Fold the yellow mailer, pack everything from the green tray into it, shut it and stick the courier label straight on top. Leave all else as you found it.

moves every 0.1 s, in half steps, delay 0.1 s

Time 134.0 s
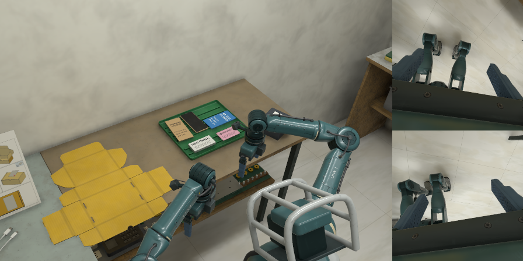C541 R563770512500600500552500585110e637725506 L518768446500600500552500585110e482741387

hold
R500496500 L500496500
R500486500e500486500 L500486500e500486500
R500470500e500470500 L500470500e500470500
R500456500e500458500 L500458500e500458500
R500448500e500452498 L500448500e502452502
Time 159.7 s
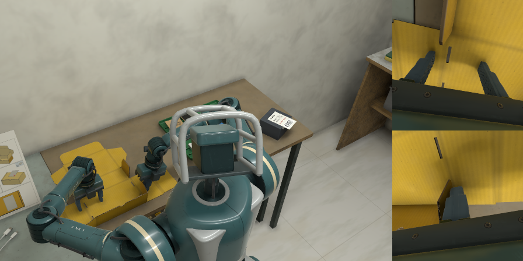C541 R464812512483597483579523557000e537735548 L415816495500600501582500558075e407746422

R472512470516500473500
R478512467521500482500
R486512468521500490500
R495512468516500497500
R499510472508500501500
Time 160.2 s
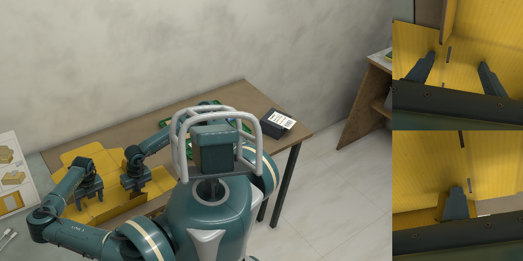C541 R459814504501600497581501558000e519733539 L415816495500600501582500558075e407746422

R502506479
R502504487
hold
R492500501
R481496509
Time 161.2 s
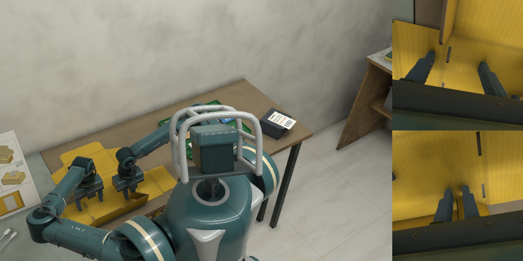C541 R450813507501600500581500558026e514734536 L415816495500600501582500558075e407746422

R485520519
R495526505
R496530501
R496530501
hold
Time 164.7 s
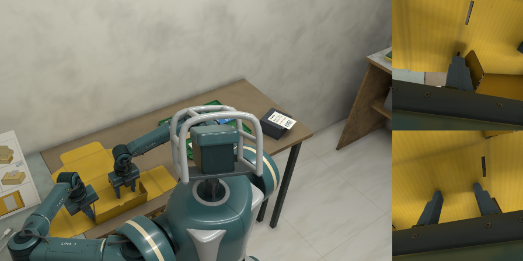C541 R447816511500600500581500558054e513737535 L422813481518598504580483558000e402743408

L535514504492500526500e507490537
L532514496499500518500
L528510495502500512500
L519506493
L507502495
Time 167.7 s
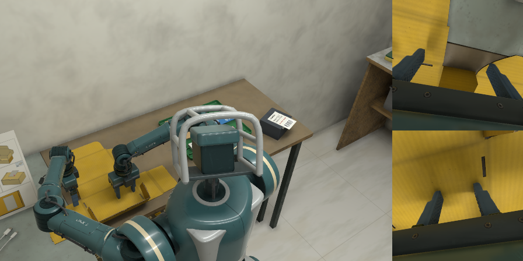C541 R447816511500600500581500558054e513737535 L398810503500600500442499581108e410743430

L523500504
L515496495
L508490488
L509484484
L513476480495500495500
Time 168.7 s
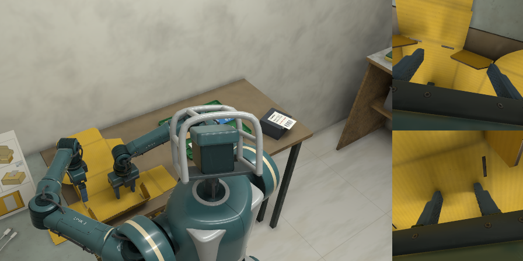C541 R447816510500600500581500559055e513737535 L407798497506600492442510581110e408735427

R501530504 L520498466497500496500
L522504464500500498500
L522510464498500498500
L522514466
L521518468498500498500
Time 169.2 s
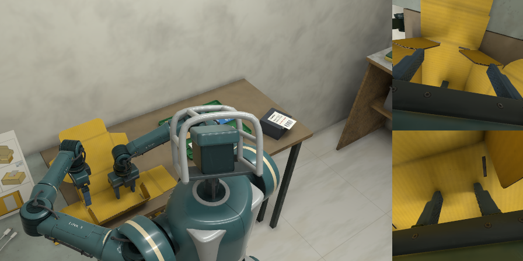C541 R447816510500600500581500559055e513737535 L413795489505600494442508581109e404734418

L516522473505500503500
L511522482507500505485
L505520493
L500520500495500497475
L498522502495500497500
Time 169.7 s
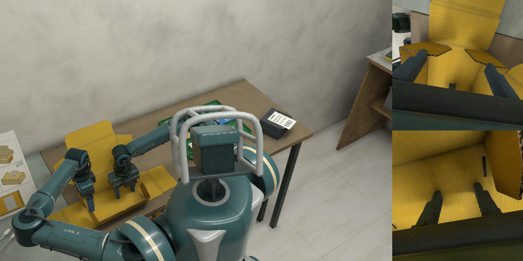C541 R447816510500600500581500559055e513737535 L416797485501600499442501581091e403735412

L498524502498500498479
L498526502500500498500
R501520504500502498460 L498528502502500500482
R501500504 L497532505504500501500
R505480503495502507500e517480515 L496530503504500501500
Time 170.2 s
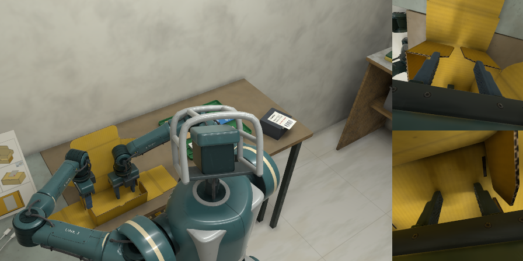C541 R447816510500600499581500559051e513736535 L415799486499600502442498581051e403735412

R504462501487502519500 L498528500500500500500
R509446503480500526500
R513434504478500528500
R522424510483500521500
R537422524
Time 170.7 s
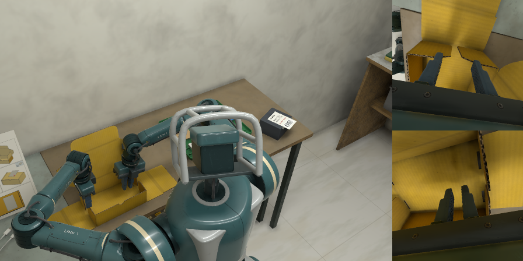C541 R450803511481597486579523557015e530730545 L415799486497600504442495581051e403735411

R556438541
R575468558
R589496570501500496500
R594510575505500491500e594496514
R597524577509500484500e578494507
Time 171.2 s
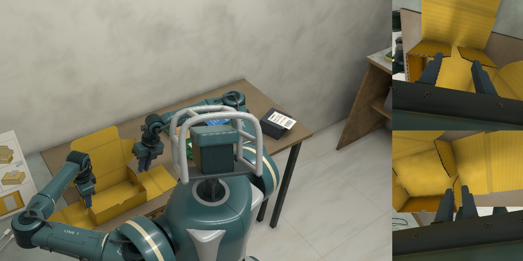C541 R469792524480597486579524557015e554727551 L415799486497600504442495581051e403735411

R595538577514500477500e557498502
R588550572516500475500
R578554564516500477500
R557558545513500483500
R524564522
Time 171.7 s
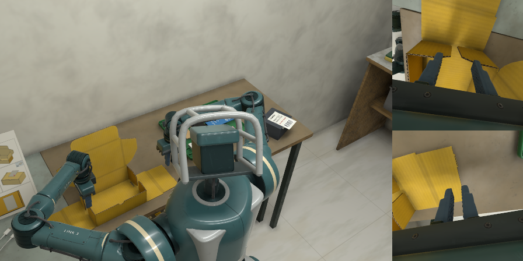C541 R493803542498600498581502558015e566729551 L415799486497600504442495581051e403735411

R503552508
R498528502500500498500
R496508501
hold
hold
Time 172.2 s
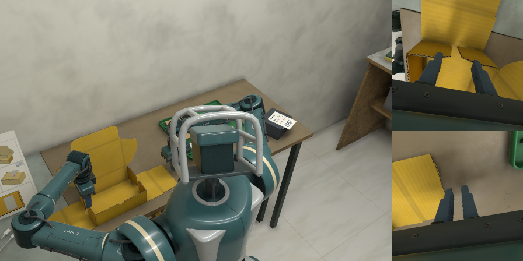C541 R494811544501600500581500558015e564731551 L415799486497600504442495581051e403735411

hold
hold
R496502503
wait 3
R496520499 L503528495495500497494
R495536497500498500500 L505530493
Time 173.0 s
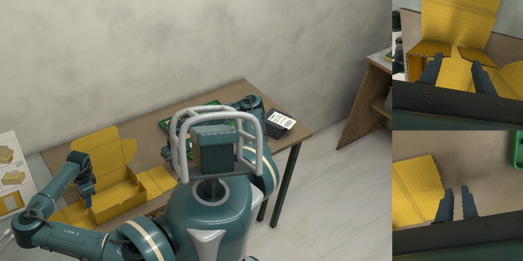C541 R494811544500600500581500558015e564732551 L415799486497600504442495581050e403735411

R495534495 L505528493
R493522495
R489512494
R489504494
R489502494
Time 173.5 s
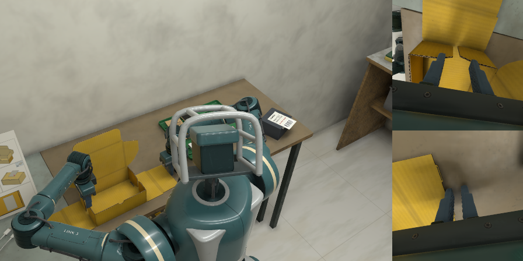C541 R493817543501600500581499559014e561734552 L415799486497600504441495581043e403736411

R493498495
R493492497
R493484497
R489472496e500482500 Le500508502
R484464493e494476499
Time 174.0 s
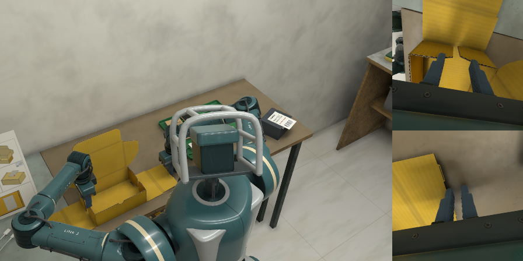C541 R492815542501600500581499559013e561732552 L415799486497600504441495581042e403735411

R479460485e492480499
R479466483
R497490496
R516522511
R519550515
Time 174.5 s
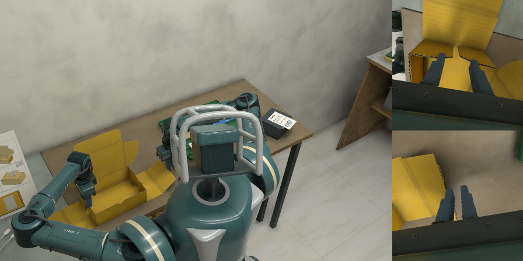C541 R491808541501600501581499559014e562730551 L415799486497600504441495581042e403735411

R510562508
R494540499
R484506491
R482480489
R480460487
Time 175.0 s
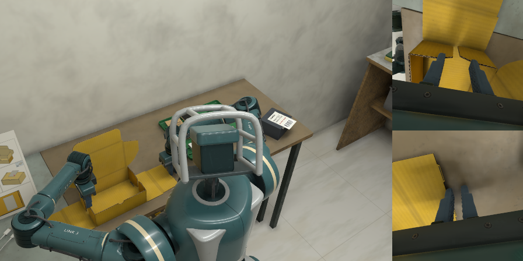C541 R492816542501600500581499559013e560733552 L416799486497600504441495581042e403735411

R473452482
R468456481
R468466479
R465474476e475484498
R460484470e469486497
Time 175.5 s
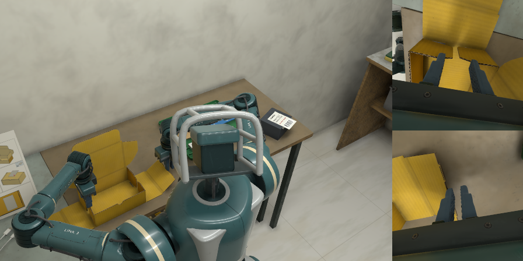C541 R488805539502600501581498559012e556728551 L416799486497600504441495581043e403735411

R460494468498500502517
R470510477
R486512492498500502525
R498512500
R503510504500500500520
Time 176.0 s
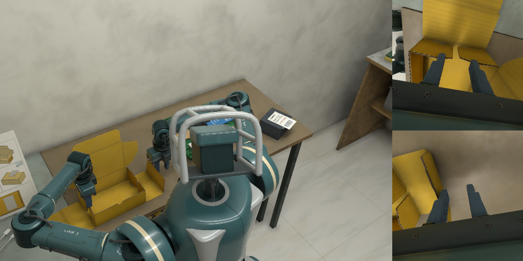C541 R481805534500600500580500560041e551728551 L416799486497600504441495581042e403735411

R503508508
R506506509500500500518
R508504509
R509502507
R505502505
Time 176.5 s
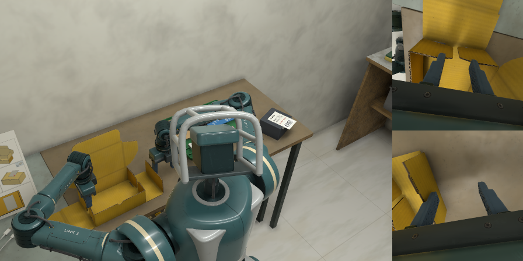C541 R484806536500600500580500560069e554729551 L416799486497600504441495581042e403735411

hold
hold
R489480494
R481460487
R472452480
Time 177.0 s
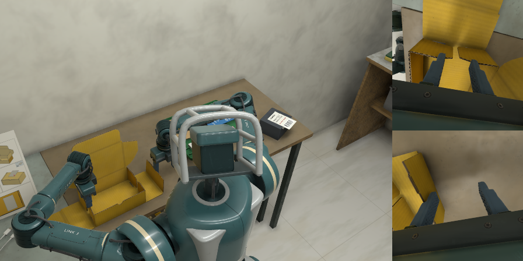C541 R483803535500600500580500559069e553727551 L416799486497600504441495581042e403735411

R467458475
R456466471
R447474467
R443482463e438486484
R441492462e440486482
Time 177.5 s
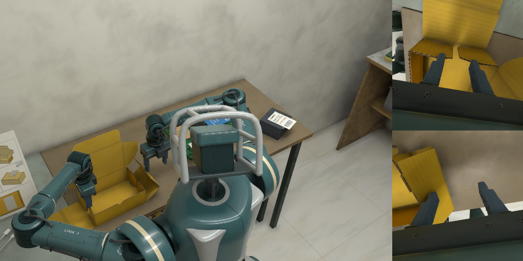C541 R473793527500600500580500560069e541723548 L416799486497600504441495581042e403735411

R437504464512500508500e440494480
R434512469521500517500e446494479
R443520475523500518500
R453526484521500517495
R464530492523500516500
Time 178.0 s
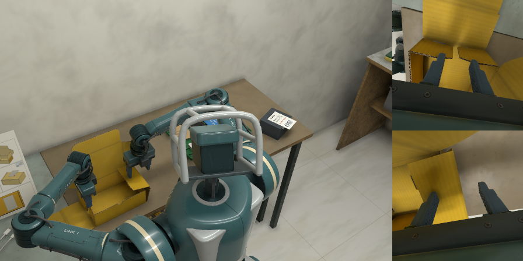C541 R457795519490598514580500560070e527722543 L416799486497600504441495581042e403735411

R474532501523500518500
R478530502523500518500
R482530503523500518490
R483528505525500518500
R485526507523500516491
